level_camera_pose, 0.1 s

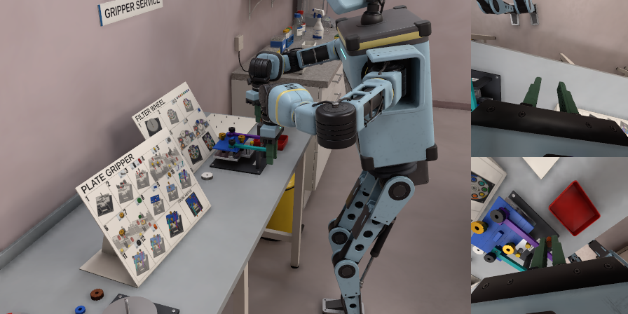R 89 683 1728, 0 100 0, 78 0 63, 10. L 107 655 1320, 0 100 0, -33 0 -94, 33. Base. Camera 828, -1 44 90, 100 1 0
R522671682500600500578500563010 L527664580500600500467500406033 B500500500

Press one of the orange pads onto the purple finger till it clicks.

R529671672500600499577500564000
